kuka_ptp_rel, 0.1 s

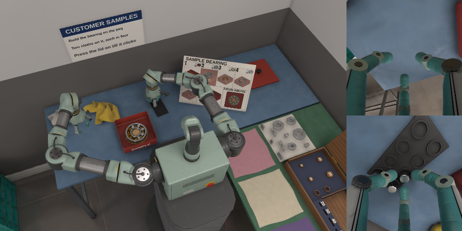R joints 91 3 -105 59 -109 93 97, 594 -2 38, 0 0 -100, -35 94 0, 29, tips 0 -23 147, 19 11 146, -19 11 147. L joints 110 64 -105 91 -119 114 -94, 485 438 165, 0 0 -100, 12 -99 0, 45, tips 0 30 147, 27 -15 146, -26 -15 147. Torso joints 306. Base. Camera -448 269 1560, 50 -19 -84, -35 -94 1

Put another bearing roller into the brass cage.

R: PTP_REL {A1 -0.20, A2 -0.07, A3 -0.04, A4 -0.16, A5 -0.04, A6 -0.16, A7 0.01}
R: GRIP(29.1)
L: GRIP(44.3)
